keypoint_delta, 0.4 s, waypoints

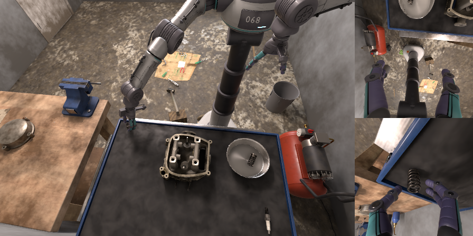R -241 623 362, -32 91 -25, 62 0 -78, 36, tips 0 -24 96, 8 23 97, -8 24 97. L 242 378 401, 0 100 0, -99 0 14, 83, tips 0 50 96, 8 -49 97, -8 -49 97. Camera 1624, -5 85 53, 100 5 0

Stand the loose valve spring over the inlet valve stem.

R501505501503501494496500501t500503500i500496500m500496500 L500500500
